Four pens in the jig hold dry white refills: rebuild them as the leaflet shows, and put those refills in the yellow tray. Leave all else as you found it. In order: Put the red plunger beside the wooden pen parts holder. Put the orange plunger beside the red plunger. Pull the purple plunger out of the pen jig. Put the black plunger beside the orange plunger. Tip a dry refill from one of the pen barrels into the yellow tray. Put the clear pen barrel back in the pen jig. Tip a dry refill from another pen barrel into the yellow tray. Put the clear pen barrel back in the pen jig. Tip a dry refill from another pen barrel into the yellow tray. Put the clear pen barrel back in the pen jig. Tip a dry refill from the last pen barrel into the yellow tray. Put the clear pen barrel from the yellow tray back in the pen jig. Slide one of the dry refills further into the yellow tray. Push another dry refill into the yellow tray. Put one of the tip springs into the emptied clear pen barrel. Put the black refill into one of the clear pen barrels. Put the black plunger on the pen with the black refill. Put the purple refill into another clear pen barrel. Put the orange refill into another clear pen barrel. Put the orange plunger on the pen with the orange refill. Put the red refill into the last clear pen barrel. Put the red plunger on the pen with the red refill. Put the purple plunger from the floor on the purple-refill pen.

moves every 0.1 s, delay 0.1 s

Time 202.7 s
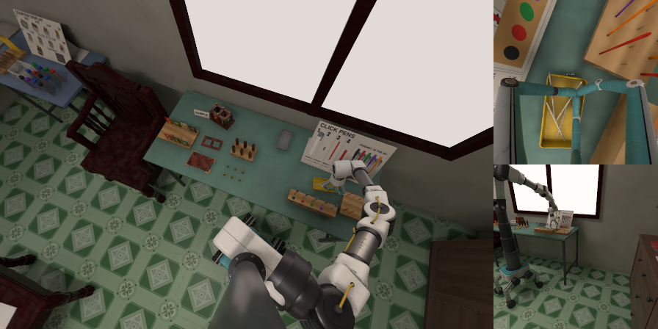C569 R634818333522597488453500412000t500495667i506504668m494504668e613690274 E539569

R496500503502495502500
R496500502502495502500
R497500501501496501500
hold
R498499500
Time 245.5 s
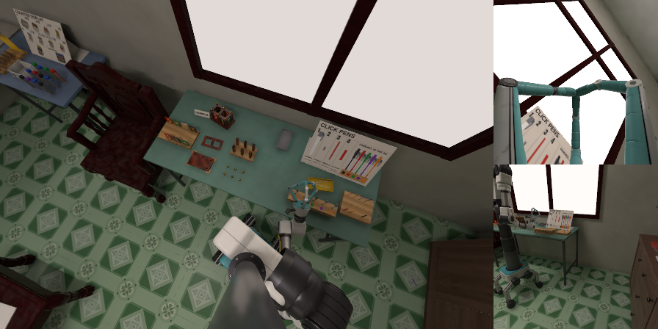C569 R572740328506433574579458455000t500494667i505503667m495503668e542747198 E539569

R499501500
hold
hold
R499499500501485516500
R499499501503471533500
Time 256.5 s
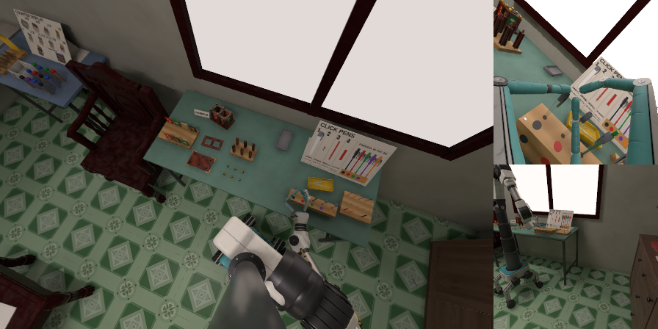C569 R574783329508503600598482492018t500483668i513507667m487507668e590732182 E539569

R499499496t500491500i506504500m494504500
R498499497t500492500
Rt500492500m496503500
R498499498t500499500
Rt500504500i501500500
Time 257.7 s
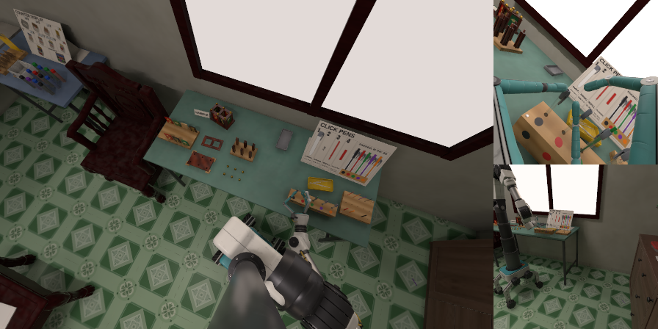C569 R574783327509503600598482492034t500477667i520511668m480512668e590732181 E539569

R497490470498494495500t500505500i496498500m504497500
R499483474497489490500t500501499i499499499m502499499
R502478482495485486500t500503498i497498498m504498498
R504477488495483484500t500501500i499499500m501500500
R509478492495483483500t500502500i497498499m503499499
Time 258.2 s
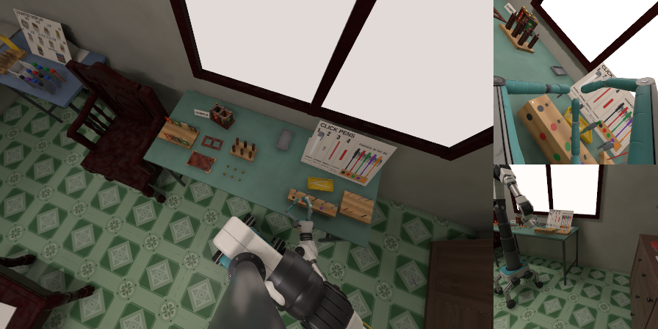C569 R573778317497507600596471505020t500483666i514508666m486508666e597723173 E539569

R514481494495482483500t500502500
R521486496495482483500t500500501i499500500m501499500
R526489498494482484500i502501501m499501501
R531492500494483484500i502501502m498501502
R535494501494483484500
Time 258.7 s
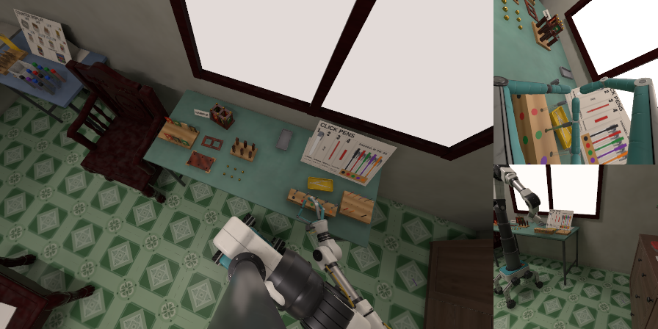C568 R580773315474518595581450532019t500484667i514508667m487508667e612708172 E539569

R537495502495483483500
R539496502495482483500
R538496502495482483500
R538496502494482484500
R537496502494482484500
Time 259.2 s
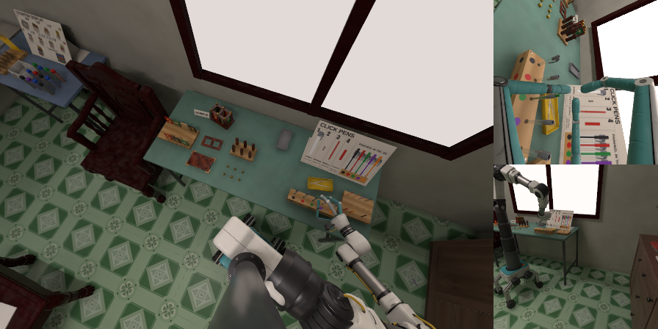C568 R595772315458534584556437553020t500484667i514508668m486508668e628690183 E539569

R537496502494482483500
R537496502494482483500
R537496502494482483500
R537495503494482484500
R537495503494482483500e510480531
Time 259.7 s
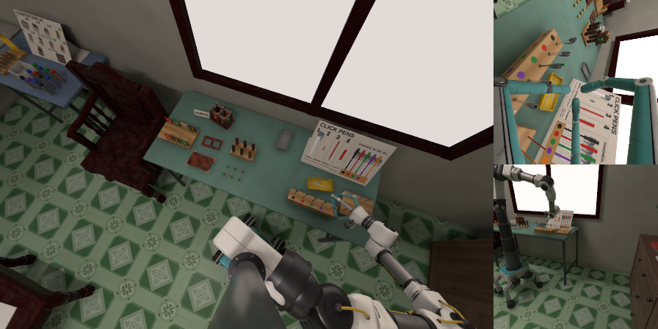C568 R610772315449552568524432569020t500484667i514508668m486508668e638675196 E539569

R537495503494482483500e506487525
R536496502494483483500e505492525
R536496503494483483500e504493526
R535497503494483483500e503494527
R535496503494482483500e503493531
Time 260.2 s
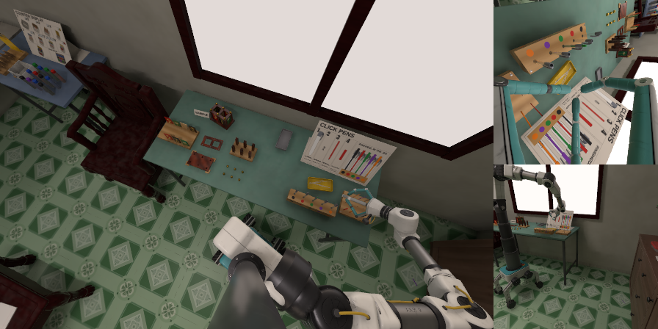C569 R626772314448569550489436576020t500484667i514508668m486508668e641669207 E539569

R535496503494482484500e502495532
R534496503493482484500e500495530
R534496503494483483500
R534497503494483483500
R534496503494483483500
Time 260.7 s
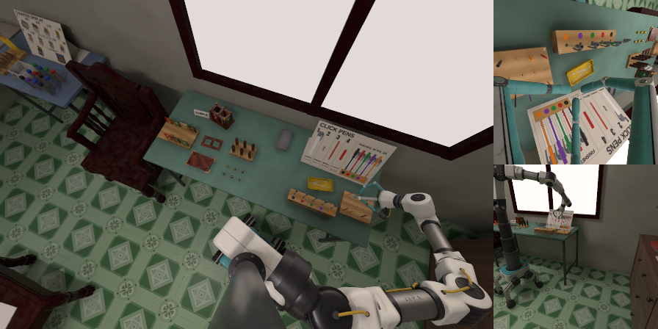C569 R642773314456584531455450574020t500484667i514508668m486508668e641666219 E539569

R533497503494483483500e497496529
R533497503494483483500e497498530
R533497502494482483500e496499529
R533497502494482483500
R532499502494483482500e495500524
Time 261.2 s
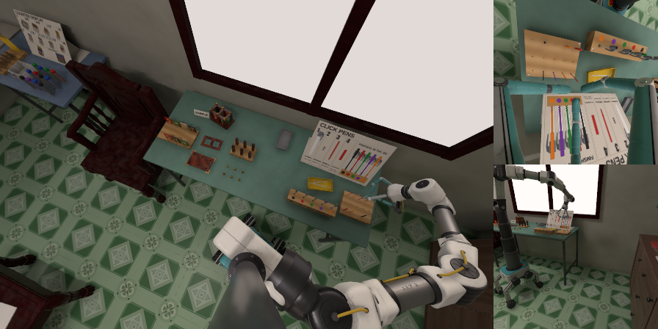C569 R658773314472595514428470562020t500484667i514508668m486508668e640663231 E539569

R530502502494483482500
R526509501494484483500
R522514501495484485500
R515520501496487487500
R507521501497491491500
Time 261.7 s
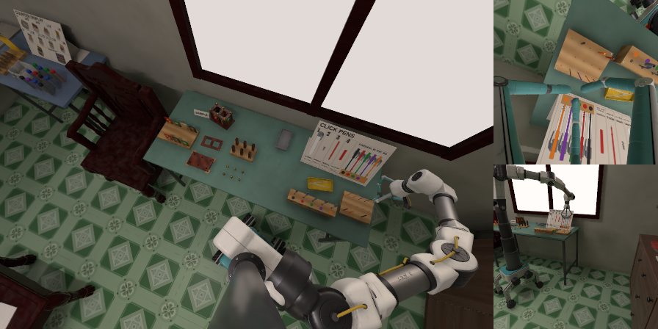C569 R672777314493600502410493543020t500484667i514508668m486508668e638663241 E539569

R501515500498495494500
hold
hold
hold
hold
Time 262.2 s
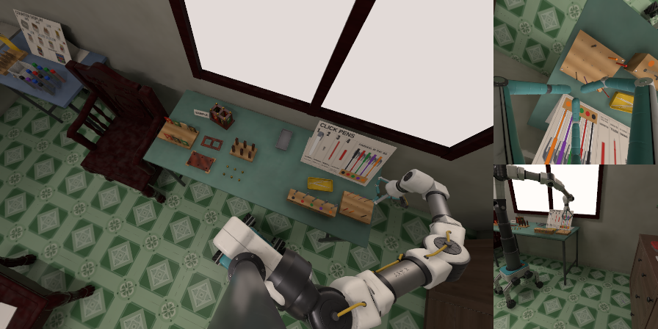C569 R674782314500600500407500537020t500484667i514508668m486508668e637665244 E539569

hold
hold
R498498499
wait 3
Rt500496504i502501504m498501504
Rt500481518i516509518m484509518
Rt500452530i541524530m459523530
Rt500435525i551530525m449530525
Rt500448510i543525511m457525511
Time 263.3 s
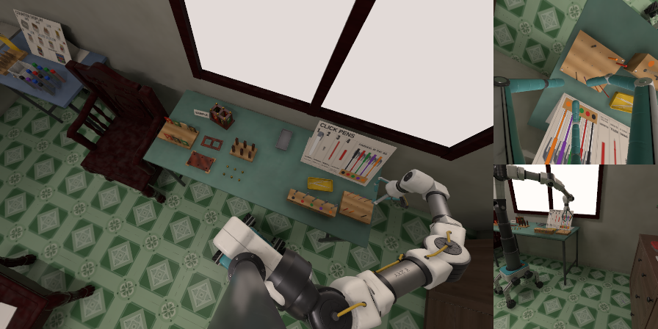C569 R674782313500600500407500538068t500458689i535520689m465520689e637665244 E539569

Rt500474501
Rt500492500i509505500m491505500
Rt500497500i507504499m493504499
hold
Rt500505499i495497499m505497499
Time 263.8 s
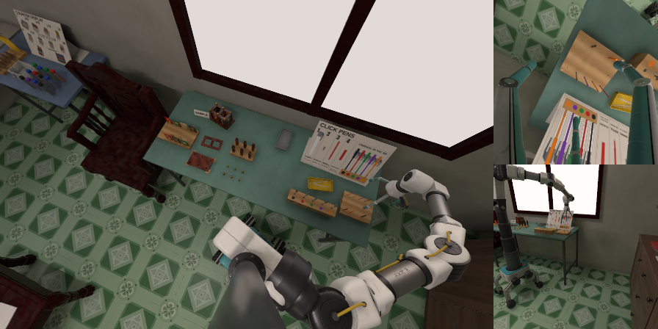C569 R674782313500600500407500538174t500405700i580547700m420547700e637665244 E539569

Rt500511500i490494500m510494500
R498501499t500511500i490494500m510494500
R499508499t500512500i491494500m510494500
R499511500t500511500i490494500m510494500
R499508500t500511500i490494500m510494500
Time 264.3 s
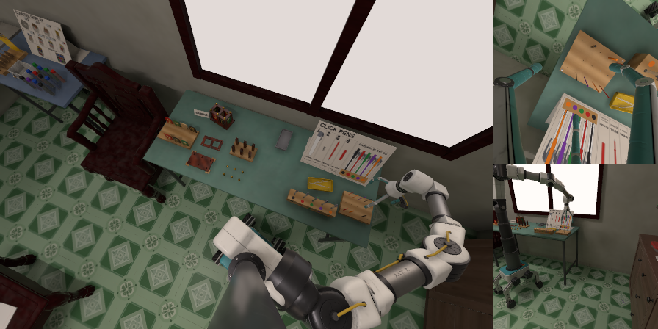C569 R674783313500600500407500538149t500419700i570540700m431540700e637665244 E539569

Rt500511500i490495500m510494500
Rt500511500i490495500m510494500
Rt500511500i490494500m510494500
Rt500511500i490494500m510494500
Rt500511500i490494500m510494500
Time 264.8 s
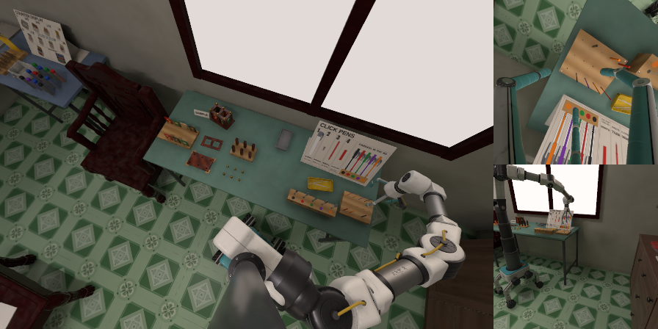C569 R674785313500600500407500538110t500438700i553531700m447530700e637667245 E539569

Rt500511500i490494500m510494500
Rt500511500i490494500m510494500
Rt500512500i490494500m510494500
Rt500512500i489494500m511494500
Rt500512500i489494500m511494500
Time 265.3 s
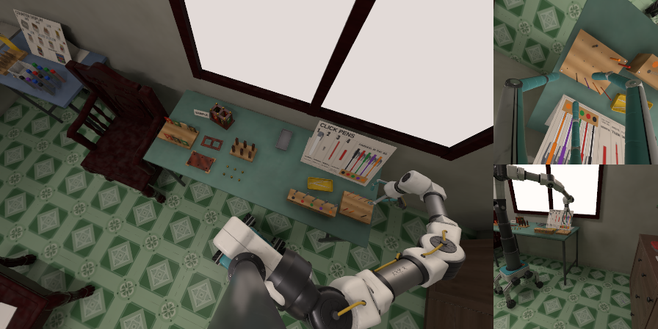C569 R674785313500600500407500538072t500457700i537521700m464521700e636667245 E539569

Rt500513500i489494500m511494500
Rt500513500i489494500m511494500
Rt500513500i489494500m511494500
Rt500503499i497498499m503498499
Rt500506498i493496498m507496498
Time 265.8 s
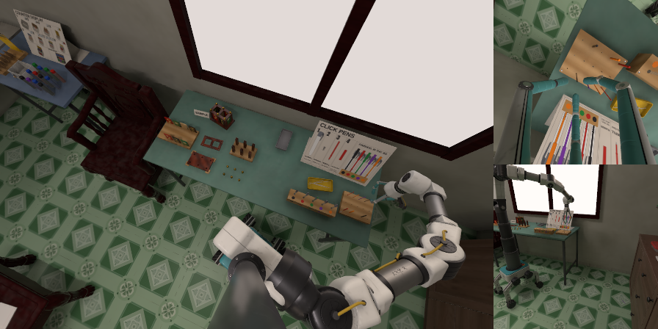C569 R674785313500600500407500538031t500478700i519511700m481511700e636667245 E539569

Rt500504500i497498500m503498500
Rt500504499i495497499m504497499
Rt500503499i496497499m504498499
Rt500503501i498498501m503499501
Rt500501502i499499502
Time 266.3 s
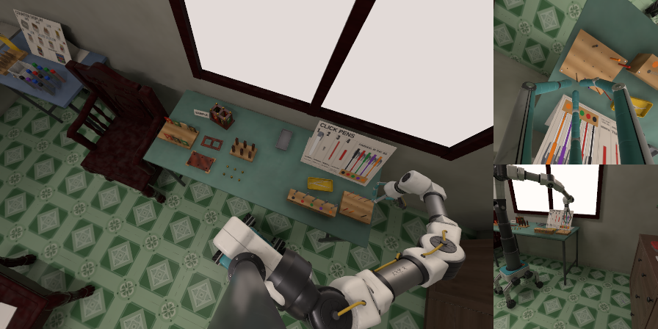C569 R674785313500600500407500538017t500485698i512507698m488507698e636667245 E539569

Rt500502501i498499501m501499501
Rt500503499i495498499m504497499
R497502499t500504499
R496510497t500501500i500501500m500500501
R496516496i502501501m498501501
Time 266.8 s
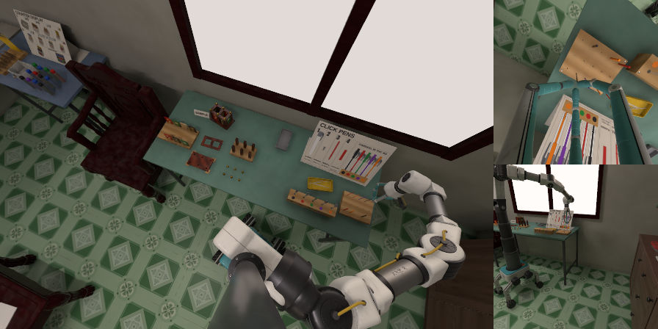C569 R674785313500600500407500538007t500489699i508505699m492504699e636667245 E539569

R497517497
R498512499
hold
hold
hold
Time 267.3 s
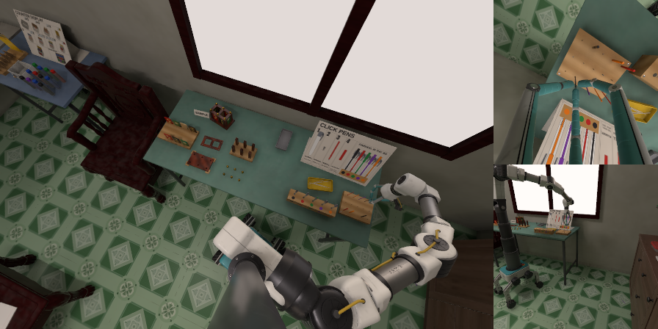C569 R674792313500600500407500538010t500489699i510506700m490506700e635671246 E539569

R498498499t500504500i495497500m505497500
hold
Rt500505500i495497500m505497500
Rt500505500i496497499m504498499
Rt500502499i496497498m505497498
Ri495497498
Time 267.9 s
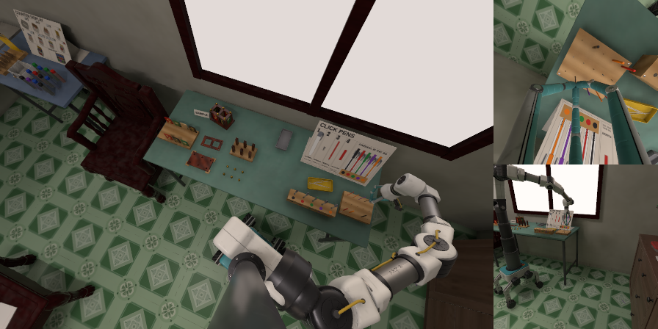C569 R674792313500600500407500538000t500493700i506503700m494503700e635671246 E539569

hold
Rt500503499i496498498
hold
hold
R498489499
R498478499
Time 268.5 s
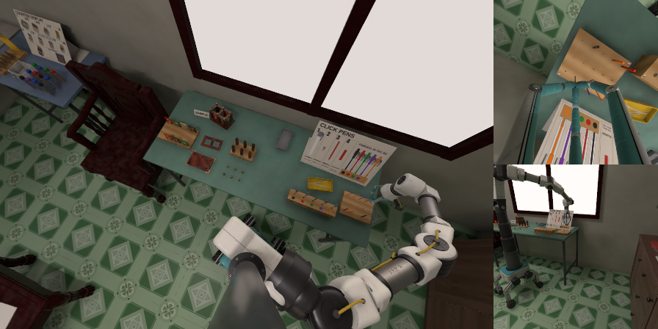C569 R674792313500600500407500538000t500492699i505503699m495503700e635671246 E539569

R499464500
R497455500
R495444500
R490437500
R480436501
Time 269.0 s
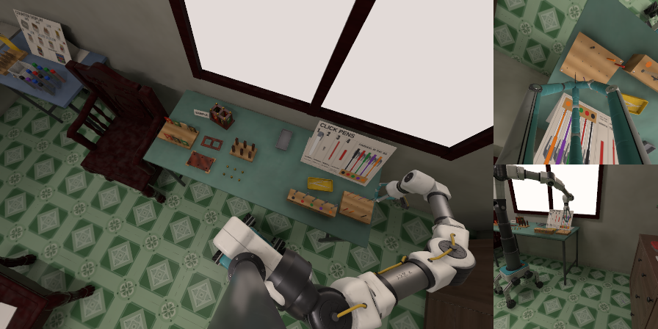C569 R673778312500600500407500538000t500492699i505503699m495503700e638661241 E539569

R468440502e505468481
R454452503i497497499m503497498e504479480
R443464505e502483486
R436478506
R432487507
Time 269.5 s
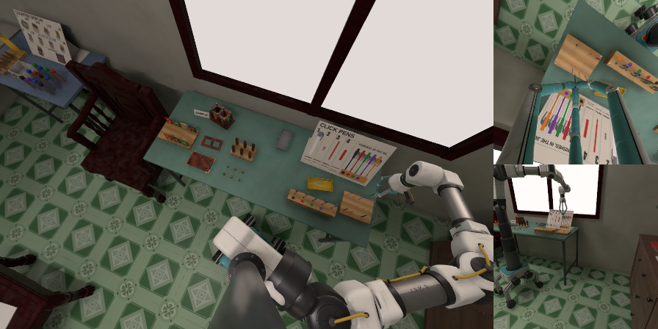C569 R660755314501600500407500538000t500492699i505503700m495502699e641648233 E539569

R430495507
R429498507
R430499507
R430499507
R430499506e494493521
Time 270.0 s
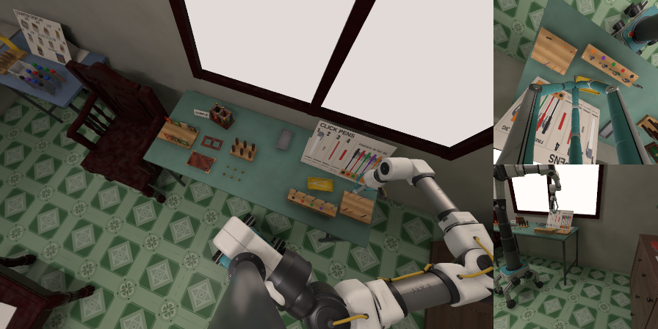C569 R631752317501600500407501538000t500492699i505503700m495502699e640642237 E539569

R429499506e492494526
R429499506e490493529
R429499507
R430498507
R431498506
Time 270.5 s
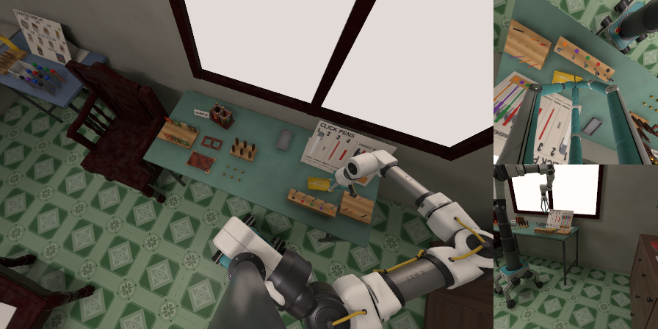C569 R602752320501600500407501538000t500492699i505503700m495502699e636639249 E539569

R432499505
R436499505500500501500
R448499505
R462499503
R479500501
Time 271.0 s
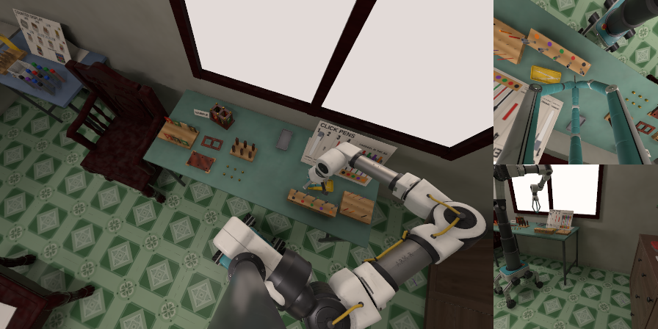C569 R575752322500600500407500538000t500492699i505503700m495502699e628638264 E539569

R490501500
hold
Rm503498499
hold
hold
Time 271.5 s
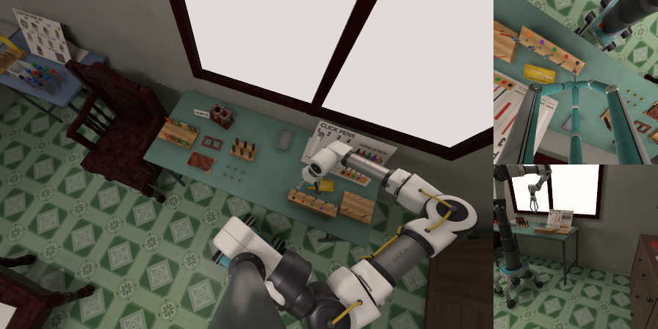C569 R570753322500600500407500538000t500492699i505502700m495502699e627639267 E539569

R497506499
R496512497e499504503
R496516497
R498515499
R499517500
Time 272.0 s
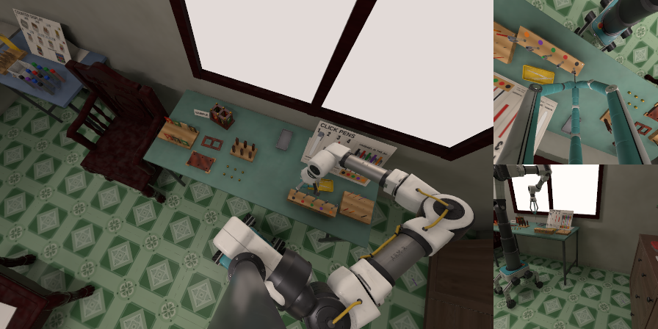C569 R570756322500600500407500538000t500492699i505502700m495502699e626640269 E539569

R499519500
R499521501
R499522501
R499526501501500499500
R499530501
